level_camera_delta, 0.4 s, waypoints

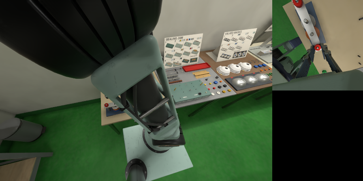R -55 577 310, -1 100 0, -11 0 99, 27. Base. Camera 707, 0 83 56, 100 0 0

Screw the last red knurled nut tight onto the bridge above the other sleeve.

R503501500500602499489 B500500500
